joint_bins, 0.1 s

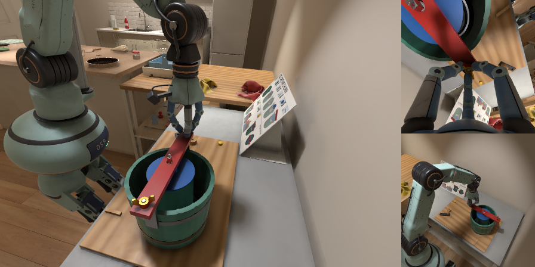R joints 19 18 103 3 52 -125, 441 -157 1018, 0 0 -100, -25 97 0, 16, tips 0 -16 148, 14 8 147, -14 8 147. Torso joints 280. Base. Camera 496 -586 1295, -3 83 -56, 100 6 4

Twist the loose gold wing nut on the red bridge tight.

128 128 128 129 129 172 0 128 129 128 129 129 128 128 128 128 128 128 128 128
